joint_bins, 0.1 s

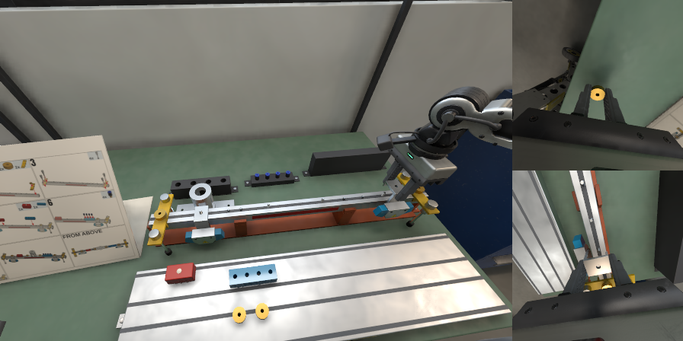R joints 75 79 -82 109 -95 85 -60, 382 -384 129, 0 0 -100, 100 0 0, 41. L joints 84 119 -125 136 -113 57 -57, 159 384 31, 3 -11 -99, 97 23 0, 23. Torso joints 449. Base. Head -7 46. Camera 120 -10 504, 69 -8 -72, -12 -99 0

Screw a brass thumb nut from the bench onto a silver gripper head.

128 128 128 128 128 128 128 71 131 112 138 129 136 138 130 0 128 128 128 128 128 128
